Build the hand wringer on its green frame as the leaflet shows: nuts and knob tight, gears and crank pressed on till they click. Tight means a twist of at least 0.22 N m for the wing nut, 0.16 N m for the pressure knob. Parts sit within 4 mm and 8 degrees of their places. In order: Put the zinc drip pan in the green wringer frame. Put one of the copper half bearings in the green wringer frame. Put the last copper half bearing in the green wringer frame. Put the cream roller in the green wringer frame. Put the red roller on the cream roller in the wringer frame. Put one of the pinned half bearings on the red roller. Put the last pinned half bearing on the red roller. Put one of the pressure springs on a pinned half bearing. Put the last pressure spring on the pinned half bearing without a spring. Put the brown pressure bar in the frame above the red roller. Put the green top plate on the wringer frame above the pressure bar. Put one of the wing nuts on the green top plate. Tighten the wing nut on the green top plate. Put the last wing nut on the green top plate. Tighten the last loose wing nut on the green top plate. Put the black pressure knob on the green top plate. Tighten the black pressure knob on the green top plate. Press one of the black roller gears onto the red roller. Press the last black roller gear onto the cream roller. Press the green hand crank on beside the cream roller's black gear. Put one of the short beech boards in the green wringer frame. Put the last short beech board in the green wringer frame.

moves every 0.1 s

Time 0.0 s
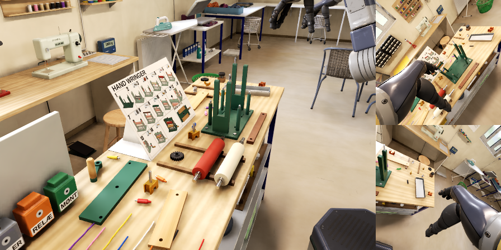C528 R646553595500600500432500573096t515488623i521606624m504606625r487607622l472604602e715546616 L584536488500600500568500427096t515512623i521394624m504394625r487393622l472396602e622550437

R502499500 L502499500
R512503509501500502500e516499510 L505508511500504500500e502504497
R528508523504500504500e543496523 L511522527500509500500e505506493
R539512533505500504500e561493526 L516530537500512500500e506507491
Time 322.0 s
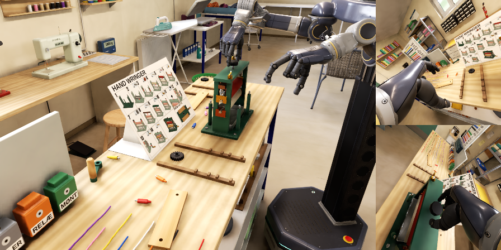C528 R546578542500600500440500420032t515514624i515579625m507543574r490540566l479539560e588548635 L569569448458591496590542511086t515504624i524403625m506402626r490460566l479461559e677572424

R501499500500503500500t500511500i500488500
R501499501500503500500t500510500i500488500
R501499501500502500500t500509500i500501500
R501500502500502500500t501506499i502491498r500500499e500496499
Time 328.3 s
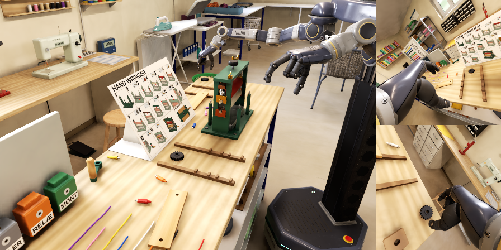C528 R526629688500600500401500483040t515509625i515585625m507544575r490541566l478539559e622577666 L569569448458591496590542510086t515504624i524403625m506402626r490460566l479461559e677572424

R501501501
hold
hold
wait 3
R501498498
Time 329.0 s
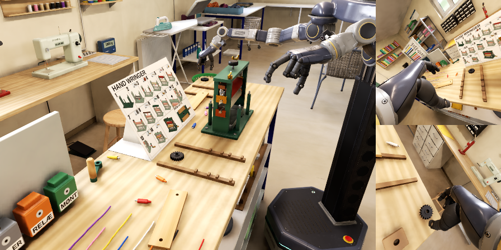C528 R526629688500600500401500483040t515509625i515585625m507544575r490541566l478539559e622578666 L569569448458591496590542510086t515504624i524403625m506402626r490460566l479461559e677572424

hold
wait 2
Ri500501500
Rt500495500i502506501m499500511
Rt500488500i505513500m498511532
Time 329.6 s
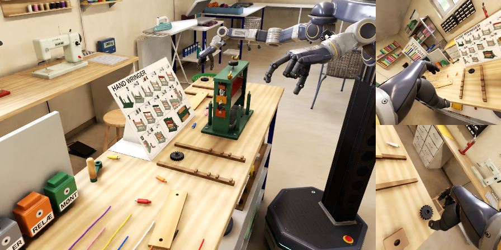C528 R526629687500600500401500483045t515506625i516589626m506543582r490541566l478539559e622578666 L569569448458591496590542510086t515504624i524403625m506402626r490460566l479461559e677572424

Rt500482499i506518499m499541547
Rt500484498i506512499m500555538
Ri504508498m502549516
Rm501527502
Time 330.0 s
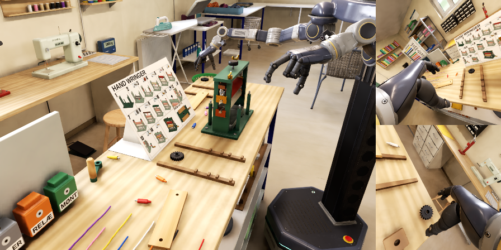C528 R526629687500600500401500483096t515489623i523605624m506600626r490541566l478539559e622578666 L569569448458591496590542510086t515504624i524403625m506402626r490460566l479461559e677572424

Rm501511499
Ri501501500
R501503499t500510502i500490502m500495500
R501515498t500517502i500483502m500488500
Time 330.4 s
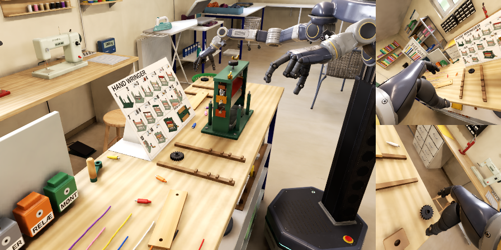C528 R526631687500600500401500483093t515493624i523600626m506603626r490541566l478539559e622578666 L569569448458591496590542510086t515504624i524403625m506402626r490460566l479461559e677572424

R501527497m500488500
R501529497t500510500i500490500m500489500
R501524499500501501500t500502500i500497500m500495500
R501516500t500502500i500497500m500495500
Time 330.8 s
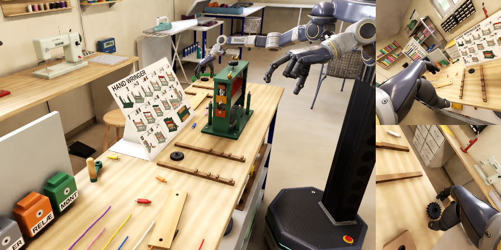C528 R526642687500600500401500484068t515505625i523587626m506590626r490541566l478539559e622584663 L569569448458591496590542510086t515504624i524403625m506402626r490460566l479461559e677572424

R502509500500500500500i500501500m500499500
R501503499t500512500i500496500m500495500r500500499l501500499
Rt500501500i500499500m500497500r500500501l501500500
Rt500508499i500495499m500494499r500500499
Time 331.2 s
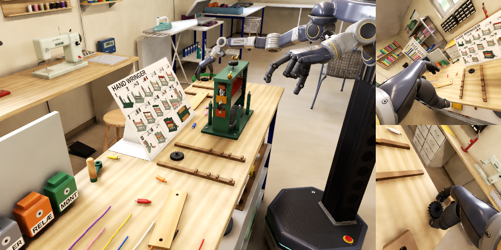C528 R526644686500600500401500484059t515511625i523585626m506586625r490540566l479539559e621585662 L569569448458591496590542510086t515504624i524403625m506402626r490460566l479461559e677572424

Rt500495500i500501500m500500499r500500501l500500501
Rt500502500i500497500m500496500
Rt500509500i500490500m500488501
Rt500510500m500488501
Rt500510500i500488500m500488500
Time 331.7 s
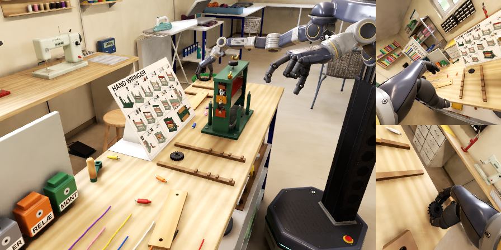C528 R526644686500600500401500484043t515518625i523576626m506576626r490541566l479539560e621585662 L569569448458591496590542510086t515504624i524403625m506402626r490460566l479461559e677572424

Rt500499499i500491500m500499499
Rt501516496i499494499m500492497r500500498l500500499
Rt503534489i499488496m499485494r500500497l500500497
Rt503535490l501500497
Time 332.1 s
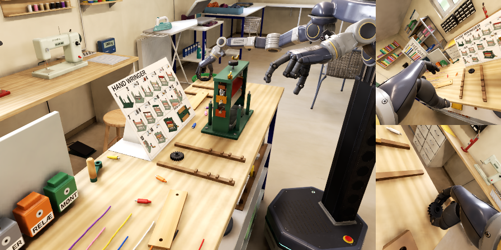C528 R526644686500600500401500484039t515519624i523572625m506573625r490541565l479539559e621585662 L569569448458591496590542510086t515504624i524403625m506402626r490460566l479461559e677572424

Rt502532491i499486496m500484495r500500497
Rt502530491r500500497l501501497
hold
Rt502531491r500500497l500500498
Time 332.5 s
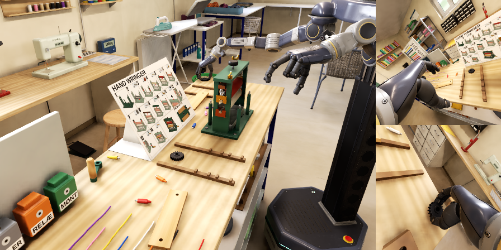C528 R526644687500600500401500484038t516520624i524572625m507574625r490540561l479540555e621585662 L569569448458591496590542510086t515504624i524403625m506402626r490460566l479461559e677572424

Rr500500497l500500498
hold
Rr500501497l500501498
hold
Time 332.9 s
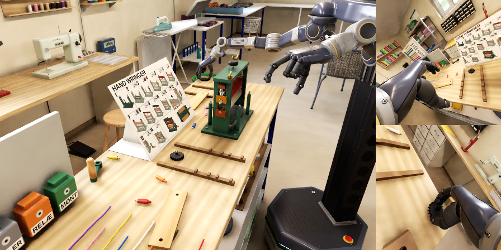C528 R526644687500600500401500484038t515520624i524572625m507574625r490541558l479540553e621585662 L569569448458591496590542510086t515504624i524403625m506402626r490460566l479461559e677572424

hold
R501490499r499501499l500501499
R501481499e503490506
R502471500
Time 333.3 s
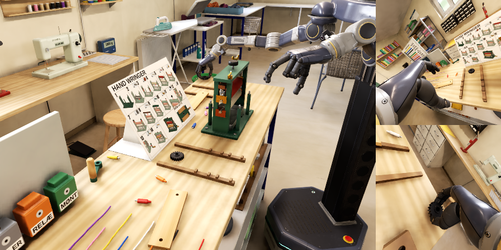C528 R526640686500600500401500484038t515520624i524572625m507574625r490542556l478541551e622583663 L569569448458591496590542510086t515504624i524403625m506402626r490460566l479461559e677572424

R502468500t503533490i498485497m499483495r500501499
R502478500t503537488i497483496m499481494
R501492500t504540485i497481495m499479493
Rt504542484i497480494m499478492
